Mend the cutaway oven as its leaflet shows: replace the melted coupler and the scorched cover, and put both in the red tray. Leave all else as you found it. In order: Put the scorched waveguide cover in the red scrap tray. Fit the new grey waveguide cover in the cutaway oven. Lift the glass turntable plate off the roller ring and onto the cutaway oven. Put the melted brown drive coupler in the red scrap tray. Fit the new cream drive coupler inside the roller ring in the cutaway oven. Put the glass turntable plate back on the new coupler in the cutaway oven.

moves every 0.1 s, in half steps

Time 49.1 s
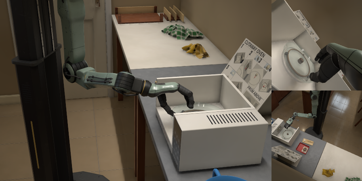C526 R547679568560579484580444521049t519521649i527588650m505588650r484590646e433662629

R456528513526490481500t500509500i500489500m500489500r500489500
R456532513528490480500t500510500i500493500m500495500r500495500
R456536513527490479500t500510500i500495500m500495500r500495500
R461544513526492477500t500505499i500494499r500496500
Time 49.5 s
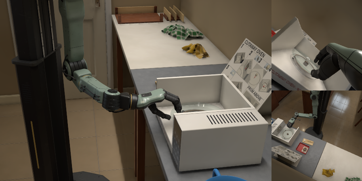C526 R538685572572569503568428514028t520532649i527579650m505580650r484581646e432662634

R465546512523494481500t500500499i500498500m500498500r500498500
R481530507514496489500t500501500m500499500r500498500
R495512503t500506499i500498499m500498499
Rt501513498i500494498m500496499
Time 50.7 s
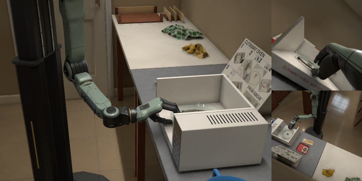C526 R541693576580559511558419508023t520536648i527577650m505578650r484578646e433662632

R514502501
R514502501t500501500i500498500m500498500r500498500
R507504500i500495500m500495500r500495500
R500508500t500499500i500495500r500495500
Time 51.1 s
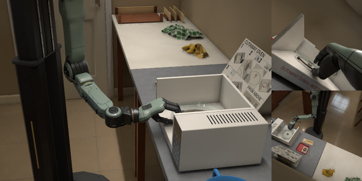C526 R542693576580559511559419508018t520538648i527574650m505575650r484575646e434662630

R497510499i500494500m500495500r500495500
R497510499i500494500m500495500r500495500
R497508499i500494500m500495500r500495500
R498506501i500494500m500495500r500495500
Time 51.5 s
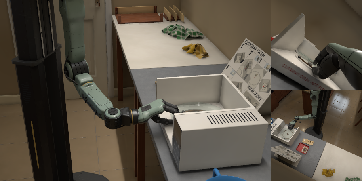C526 R542694575580559511558419508007t521542647i527567650m505569650r484569646e434662630

R501504502501500497500t499493502i500494500m500495500r500494500
R499500503500500493500m500495500r500497500
R498498501501498486500t499495502m500498500
R496494500501498476500t500506499i500495498m500499499r500497499
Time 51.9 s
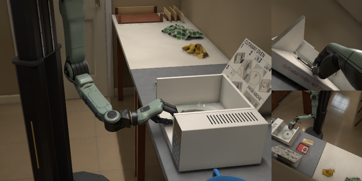C526 R542693576584552512551415508006t520539648i527562650m505564650r484566646e434662630

R494492499503498470500t502516495i500489495m500497497r501496498
R496488498503498470500t503525491i499486493m500495496r501496498
R497482499501500471500
R498478501501500471500t502524492i499485494m500495499
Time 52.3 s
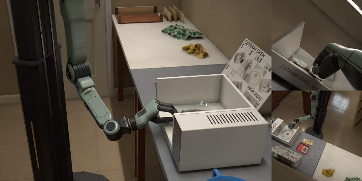C526 R541690576594532513531405507002t520541647i526562650m505563648r484565645e437662626

R496478500501498471500
R493478500501498471500i500482493m501494498
R482480497501500478500i498481492
R466486495501500486500
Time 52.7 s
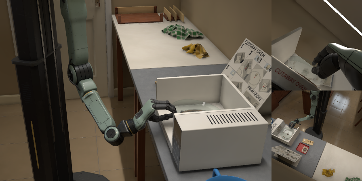C526 R538685575598516514515401507005t521540648i529564651m506564650r484565646e439662622

R452492494500498493500
R448500492500498500500
R455510492497500511500
R466518495497500518500i500479491m500492495r500497499
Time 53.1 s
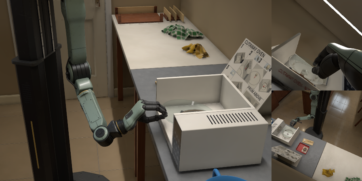C526 R529686574597520514519402508005t520540648i526564651m506563650r484565645e437662625

R473524498498500523500
R477526498497500525500i498483492r500498499
R486524499498500527500t500526490i492487494m501495497
R494524501500502526500
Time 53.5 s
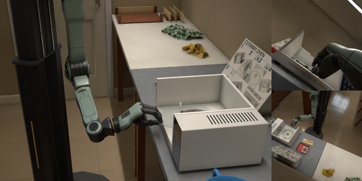C526 R524693573590541513540409510002t520539648i528558649m506561648r484565645e435662630

R500524500500502526500t501527490i496490495
R502520499501502525500
R502512499501502516500
hold
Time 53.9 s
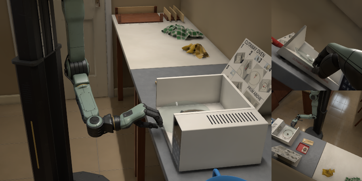C526 R524697573584553512553415510001t520540648i527559649m506561648r484565645e434662633

hold
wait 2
R500504500501500502500t501513496i500494498m500497499r500498499
Rt500499500i500499500m500499500r500499500
Ri500501500m500501500r500501500
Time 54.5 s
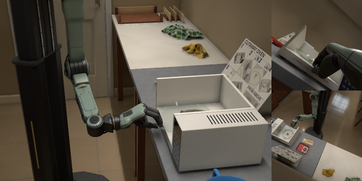C526 R524697573583554512553416510002t520540648i527560649m506562648r484566645e434662633

Rt500499500
Ri500501500m500501500r500501500
Rt500499500m500501500r500501500
Rt500495500i500505500m500505500r500505500
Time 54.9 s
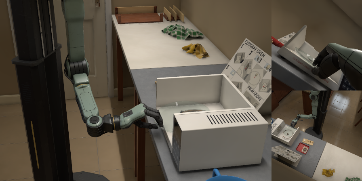C526 R524698573583554512553416510006t520538648i527562650m506564648r484568645e434662633

Rt500493500i500509498m500509500r501506499
Rt500491500i500522499m500515500r501511499
Rt500494500i500517500m499513501r500511500
Rt500498500i500510501r499508501
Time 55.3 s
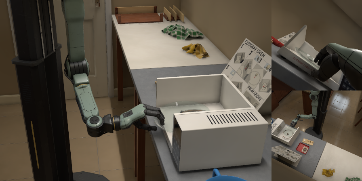C526 R524698573583554512553416509032t519529648i527581649m505579649r484580645e434662633

Rt500501500i500501501
R504502500t500502500i500499501m500501501
R514504501503502501500
R520506502
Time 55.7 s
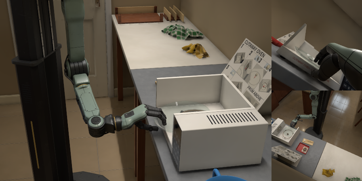C526 R526699573583554512554416508031t520531648i527581650m505581650r483582645e434662633

R521506504
R514504503t500502500i500497500m500497500r500496500
R503502501t500504500i500495500m500495500r500495500
R494502499m500495500r500495500
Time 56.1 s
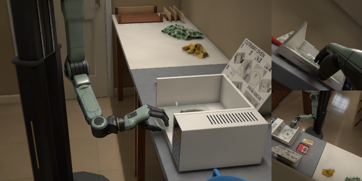C526 R529699574583554512554416508027t520533648i527578650m505579650r483579646e434662632

R493504500t500503500i500495500m500495500r500495500
R494502501t500503500i500495500m500495500r500495500
R496500500t500503500i500495500m500495500r500495500
Rt500503501i500495500m500500499r500495500
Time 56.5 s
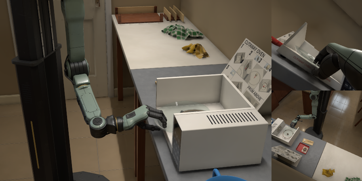C526 R527700573583554512554416508018t520537648i527573650m505574651r483573646e434662632

R500500500501500497500t500503500i500500499r500495500
R500498500502500496500t500504500i500500499m500501499r500495500
R500498500501500497500t500506500i500501500r500494500
R500496500501500490500r500499500
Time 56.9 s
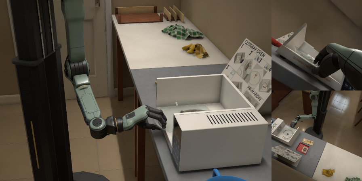C526 R527699574585552512551414507015t520540649i527573650m505575649r483567646e434662632

R500496500502500477500t500504499i500499500m500499500r500502499
R500494500503500470500t501515495i500493498m500496499
R500486500501498471500t502524490i499488495m500494497
R499480498501498471500t503524490i499488495m500494497r501497499
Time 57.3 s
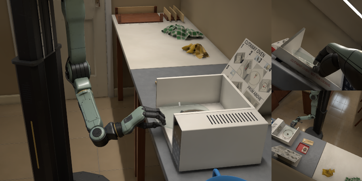C526 R527696574594532513532405506003t520548647i527568648m505571648r483571646e436662627

R499478498502498468500i500489496m500495498r501495498
R499476498502500468500t502518493i500488496r501494498
R501474497501500471500
R501466497501500471500r501494498
